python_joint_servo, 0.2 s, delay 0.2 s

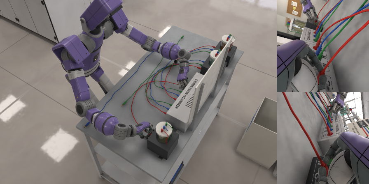R joints 61 28 -6 69 80 -74 -106, 630 -235 42, 60 17 -78, -3 98 20, 0, tips 19 36 106, 19 57 106, 6 45 63, -10 43 56. L joints 61 28 -16 75 80 -66 -96, 631 182 41, 58 -17 -80, 0 98 -21, 0, tips 18 -36 105, 19 -57 107, 7 -45 63, -10 -43 55. Torso joints 432. Base. Camera 1016 -852 1331, -38 51 -78, 82 57 -3
right.servo_j([1.064, 0.489, -0.108, 1.208, 1.389, -1.300, -1.852])
right.gripper.move(0.000)
right.move_thumb(0.019, 0.036, 0.106)
right.move_index(0.019, 0.057, 0.106)
right.move_middle(0.006, 0.045, 0.063)
right.move_ring(-0.010, 0.043, 0.056)
left.servo_j([1.063, 0.496, -0.275, 1.307, 1.395, -1.160, -1.684])
left.gripper.move(0.000)
left.move_thumb(0.018, -0.036, 0.105)
left.move_index(0.019, -0.057, 0.107)
left.move_middle(0.007, -0.045, 0.063)
left.move_ring(-0.010, -0.043, 0.055)
torso.move(0.432)
base.move(0.000, 0.000, 0.000)

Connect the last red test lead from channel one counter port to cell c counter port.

right.servo_j([1.103, 0.476, -0.115, 1.144, 1.386, -1.291, -1.878])
right.move_thumb(0.020, 0.057, 0.093)
right.move_index(0.023, 0.038, 0.094)
right.move_middle(0.006, 0.045, 0.062)
left.servo_j([1.096, 0.481, -0.280, 1.251, 1.393, -1.153, -1.709])
left.gripper.move(0.001)
left.move_thumb(0.020, -0.057, 0.093)
left.move_index(0.023, -0.038, 0.094)
left.move_middle(0.007, -0.044, 0.064)
left.move_ring(-0.010, -0.043, 0.056)
